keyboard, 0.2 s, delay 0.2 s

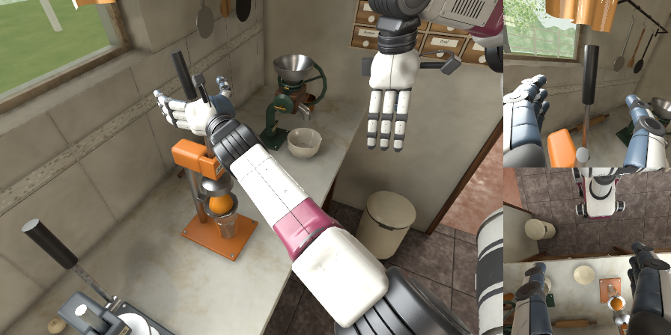R 268 345 481, 19 98 -11, -48 0 -88, 126, tips 0 -75 145, 23 74 147, 0 74 147, -23 74 147. L -144 307 563, -48 0 88, 87 -10 48, 123, tips 0 71 145, 23 -69 147, 0 -70 147, -23 -69 147. Camera 804, -3 69 72, 100 5 0

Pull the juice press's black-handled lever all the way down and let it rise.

L> a9 r13 w14 x1
